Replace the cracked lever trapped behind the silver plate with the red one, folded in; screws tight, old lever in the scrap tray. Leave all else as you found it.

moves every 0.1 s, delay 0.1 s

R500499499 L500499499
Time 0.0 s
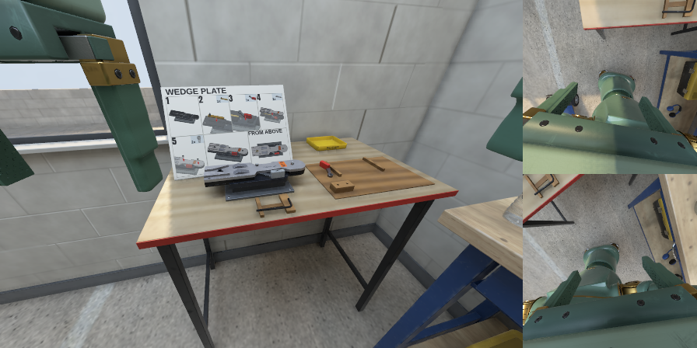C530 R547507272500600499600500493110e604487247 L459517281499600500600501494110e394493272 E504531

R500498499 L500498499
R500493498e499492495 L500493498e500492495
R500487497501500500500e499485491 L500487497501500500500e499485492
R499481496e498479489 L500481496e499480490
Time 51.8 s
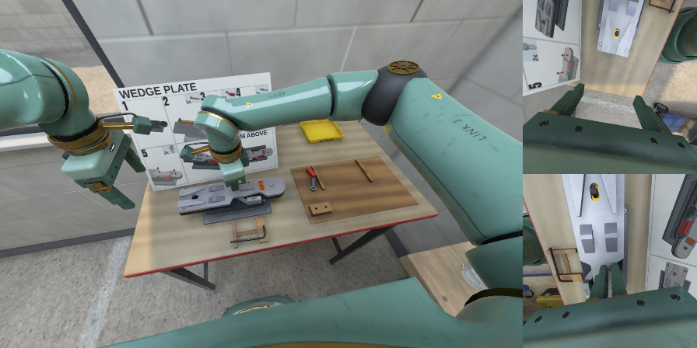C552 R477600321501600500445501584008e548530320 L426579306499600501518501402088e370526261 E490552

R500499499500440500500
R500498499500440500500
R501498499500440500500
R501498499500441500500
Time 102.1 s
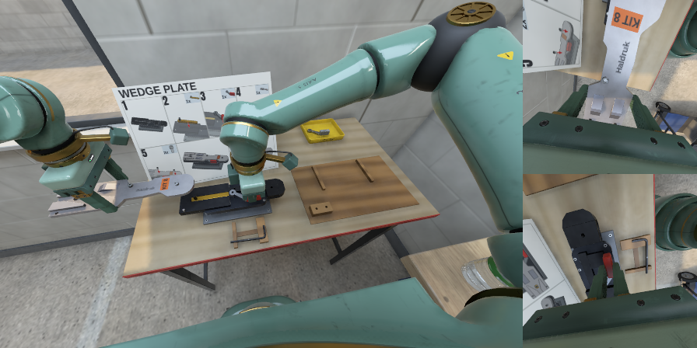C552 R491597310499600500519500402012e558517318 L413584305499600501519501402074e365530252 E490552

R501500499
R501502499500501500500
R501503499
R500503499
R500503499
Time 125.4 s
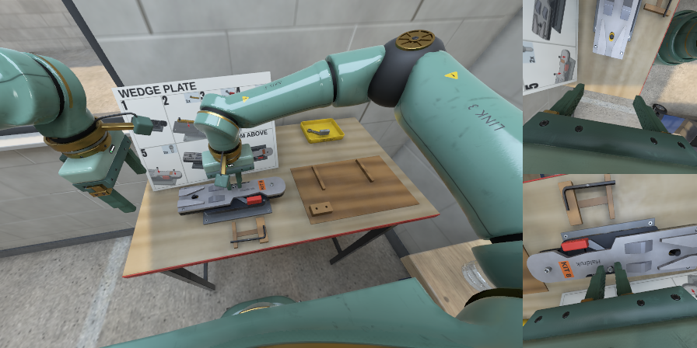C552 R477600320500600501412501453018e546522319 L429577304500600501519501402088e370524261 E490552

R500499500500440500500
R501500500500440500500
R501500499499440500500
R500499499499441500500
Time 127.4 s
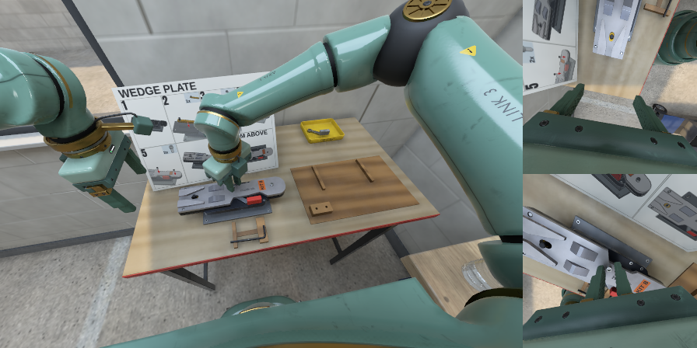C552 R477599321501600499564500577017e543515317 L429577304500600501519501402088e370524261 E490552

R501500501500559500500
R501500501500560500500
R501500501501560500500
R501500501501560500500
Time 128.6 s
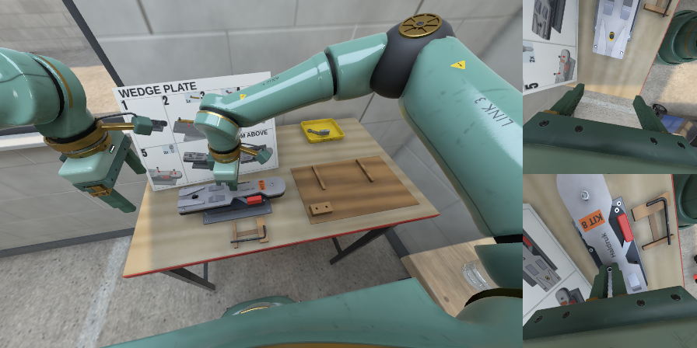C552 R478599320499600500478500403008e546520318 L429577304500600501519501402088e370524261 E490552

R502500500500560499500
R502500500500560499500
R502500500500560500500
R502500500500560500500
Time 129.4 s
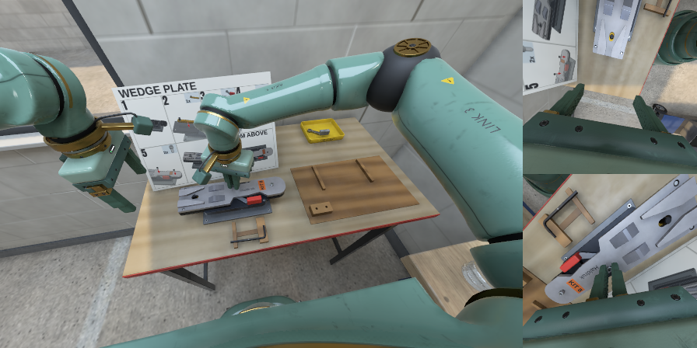C552 R477600320500600500410500544008e548527319 L429577304500600501519501402088e370525261 E490552

R502500500500559500500
R501501500500560499500
R501501500500560499500
R501501500500556500500
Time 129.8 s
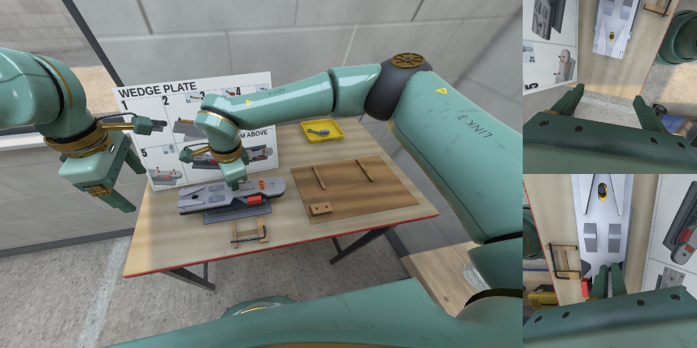C552 R477600321501600500478500598008e549532320 L429577304500600501519501402088e370525261 E490552

R501501501500535500500
R501501501500512500500e501499500
R501501501500502500500
hold
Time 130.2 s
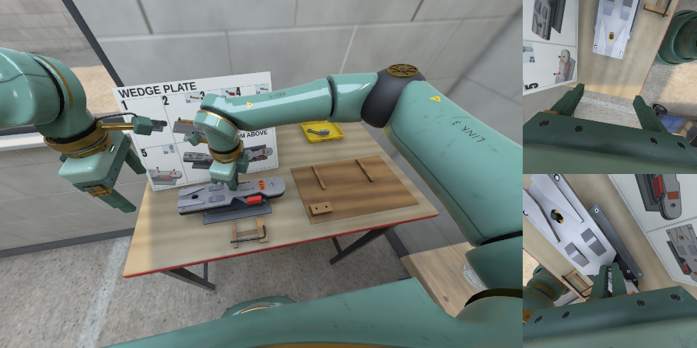C552 R477600321501600499521500598008e549533320 L429577304500600502519502402088e370525261 E490552

R500500500
hold
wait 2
R501500500500475500514
R501500501500450500510
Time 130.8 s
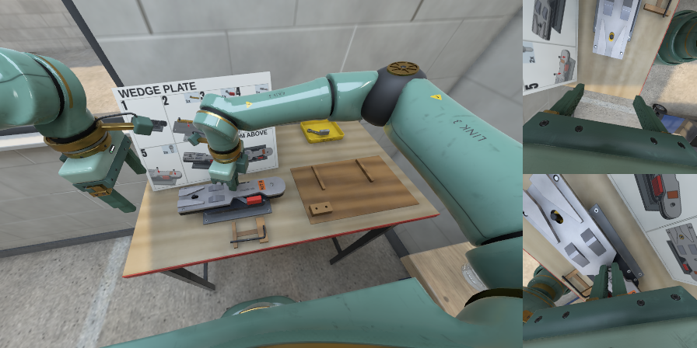C552 R477600321501600499516501599008e549532320 L429577304500600501519501402088e370525261 E490552

R500500501500440500500
R500500500500440500500
R500499499500440501500
R500499499500440500500
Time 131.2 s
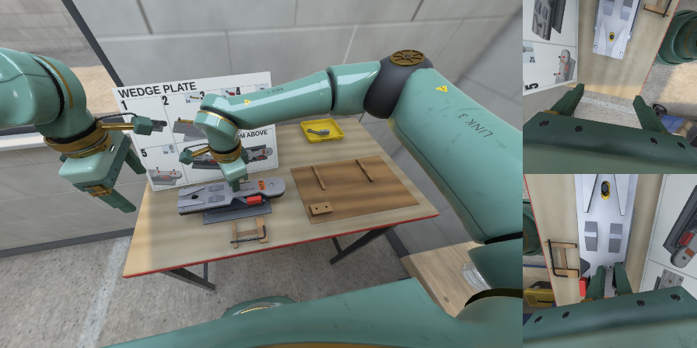C552 R477600321501600500434501575018e548527319 L429577304500600501519501402088e370525261 E490552

R500499500500441500500
R500500499500441500500
R500500499500440500500
R500500500500440500500
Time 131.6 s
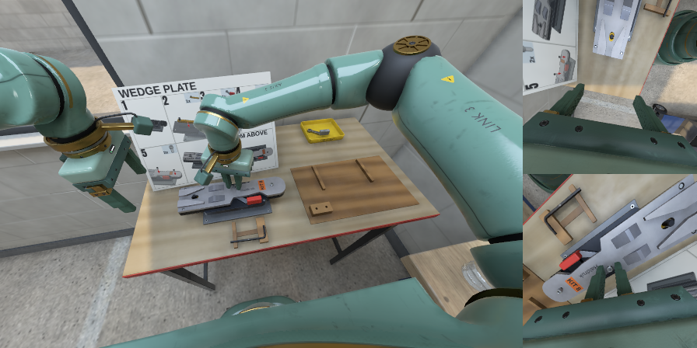C552 R477600320501600501400501496018e546523319 L429577304500600501519501402088e370525261 E490552

R500499500500440501500
R500499499500441501500
R501499499500441500500
R501499499500440500500
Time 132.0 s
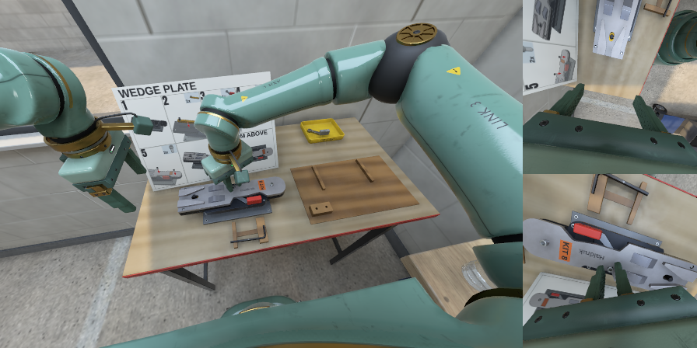C552 R478600320500600501441500419018e546520318 L429577304500600501519501402088e370525261 E490552

R500499500500440500500
R500500500500440500500
R500499500500440500500
R500499499500441500500
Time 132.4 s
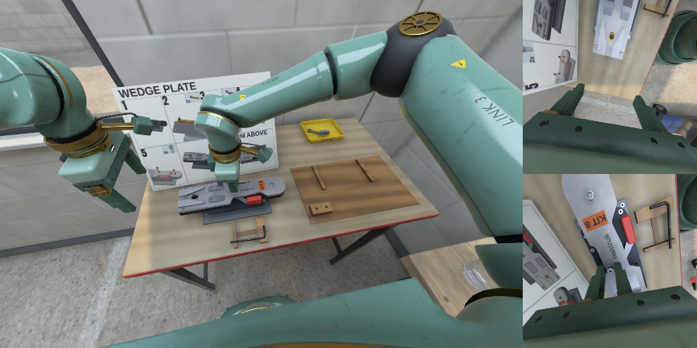C552 R478600320499600500527500404018e545518318 L429577304500600501519501402088e370525261 E490552

R500500499500441500500
R501500500500440500500
R501499500500440500500
R500499499500441500500
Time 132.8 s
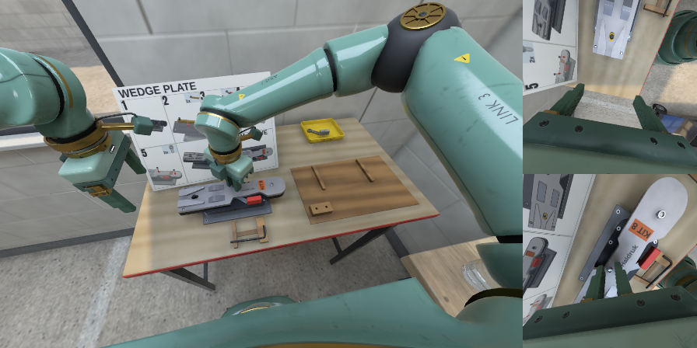C552 R478600321499600500592500461018e544516317 L429577304500600501519501402088e370525261 E490552

R500500499500440499500
R500500499500440499500
R500499499500441500500
R500499500500445500500
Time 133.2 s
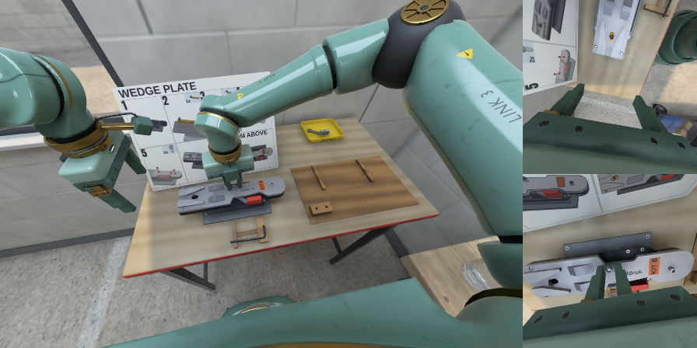C552 R478600321500600500588500548018e544515317 L429577304500600501519501402088e370525261 E490552

R500500500500465500500
R500500499500487500500
hold
hold
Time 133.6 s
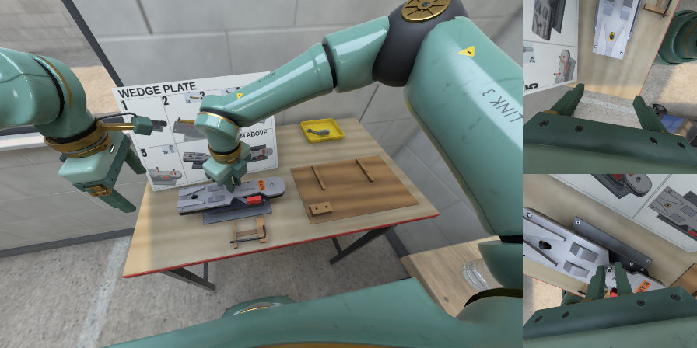C552 R477600321500600500560500580018e543514317 L429577304500600501519501402088e370525261 E490552

R501499500500526500482
R501499500500550500500
R500499500500559500500
R501499501500560500500
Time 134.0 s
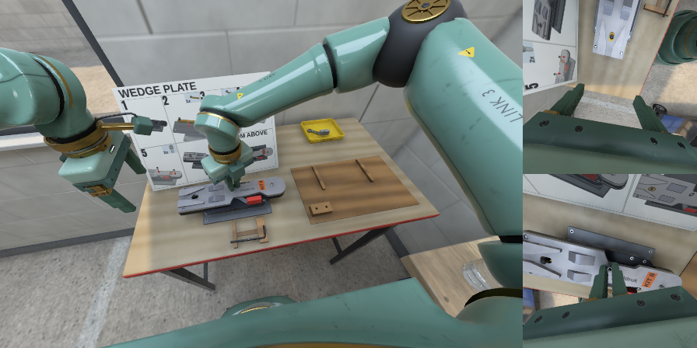C552 R478600321500600500590500543009e544515317 L429577304500600501519501402088e370525261 E490552

R501499501500560500500
R501499501500560500500
R501499501500560500500
R502499501500560500500
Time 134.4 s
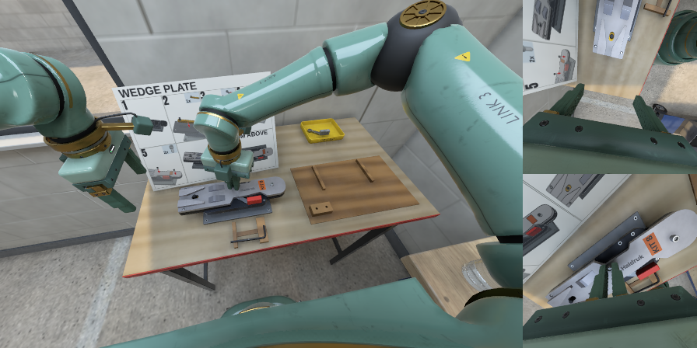C552 R478600321500600499590500457009e544517317 L429577304500600501519501402088e370525261 E490552

R502499501501560500500
R502499501501560499500
R502499501500560499500
R502499501500560500500
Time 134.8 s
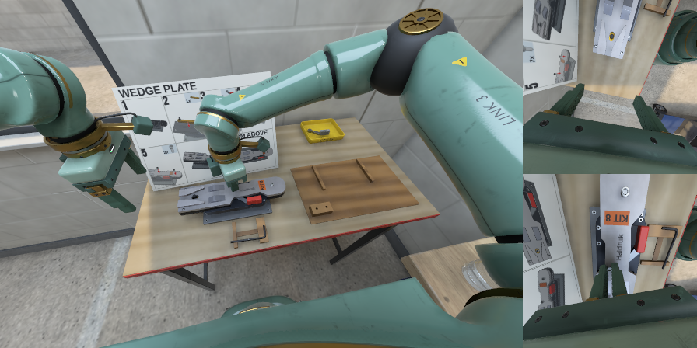C552 R478600320499600500522500403009e545519318 L429577304500600501519501402088e370525261 E490552

R502499501500560500500
R502499501500560499500
R502499500500560499500
R502499500500560499500
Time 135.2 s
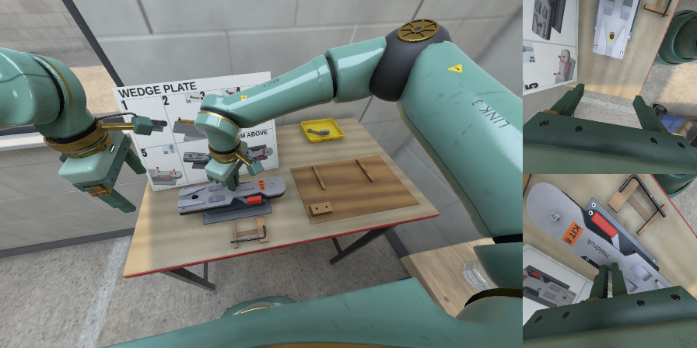C552 R477600320499600500438500422009e546522318 L429577304500600501519501402088e370525261 E490552

R502499500500560499500
R502499500500560499500
R502499500500560499500
R501499500500560499500
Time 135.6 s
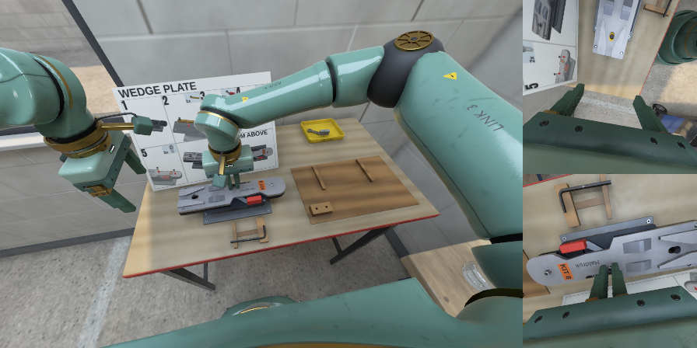C552 R477600320500600500400500500009e547525319 L429577304500600501519501402088e370524261 E490552

R501499500500560500500
R501499500501560500500
R501499500500560499500
R501499500500560500500
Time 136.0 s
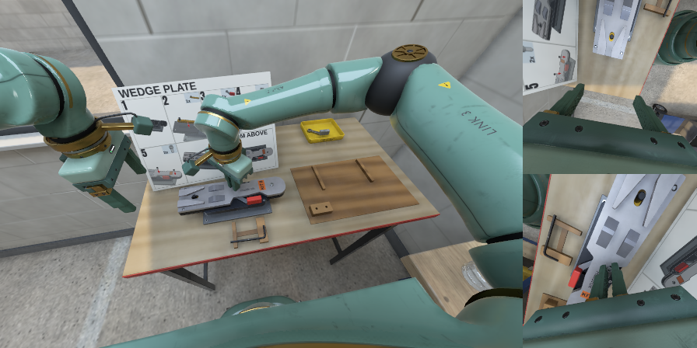C552 R477600321501600500438500579009e548529320 L429577304500600501519501402088e370525261 E490552

R501499500500560500500
R501499500500556500500
R501499501500535500500
hold
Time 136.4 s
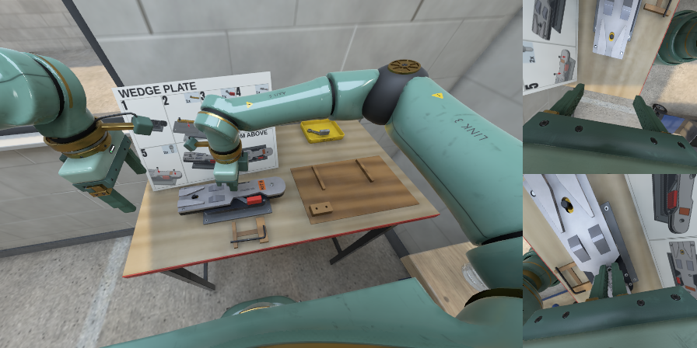C552 R477600321501600499516500599009e549533320 L429577304500600501519501402088e370525261 E490552

hold
hold
R500500500500500500500
hold
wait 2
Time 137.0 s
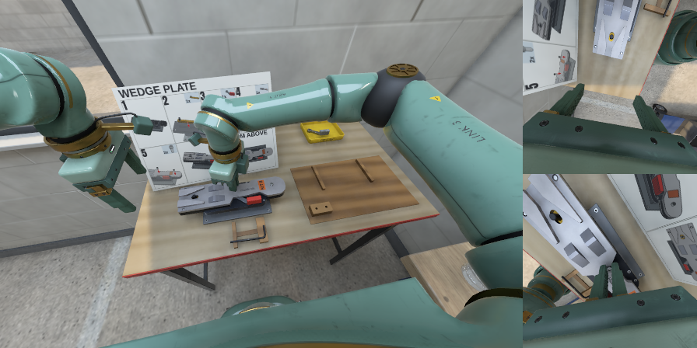C552 R477600321501600499521501598009e549533320 L429577304500600501519501402088e370525261 E490552

R500500500500500500500
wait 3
R500500500500500500515
R500500500500500500513
hold
hold
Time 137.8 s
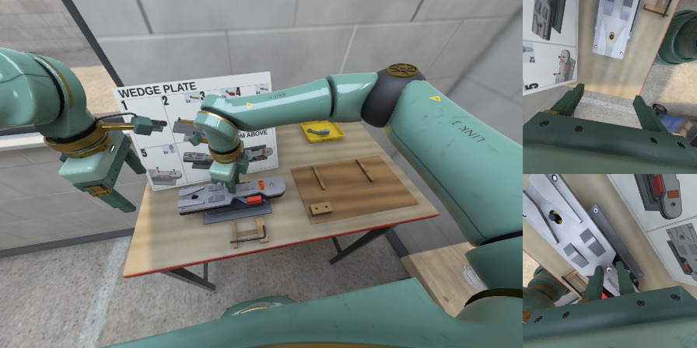C552 R477600321501600499521501598022e549533320 L429577304500600501519501402088e370525261 E490552

R500499499500494500500
R500496500500472500500
R501493500500451500500
R502491500500442500500
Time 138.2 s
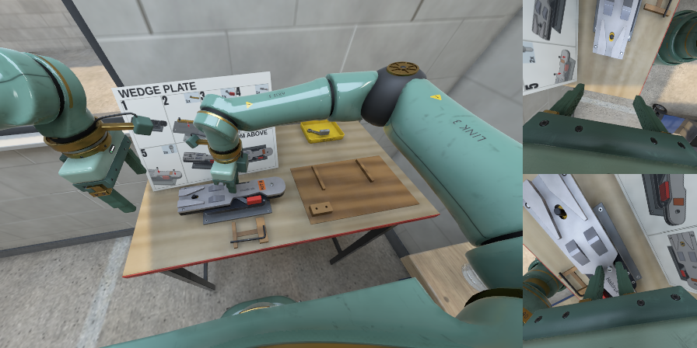C552 R477599321501600499493501600022e549530320 L429577304500600501519501402088e370524261 E490552

R503490500500440500500
R508492501500440501500
R513495501500440501500
R517498501500440500500
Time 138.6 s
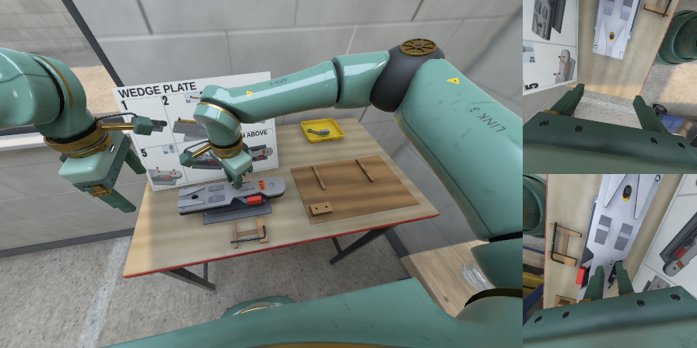C552 R479596321500600500418500557022e552524319 L429577304500600501519501402088e370525261 E490552

R518499500500441500500
R518498500500441500500
R519498500500440500500
R520498501500440500500
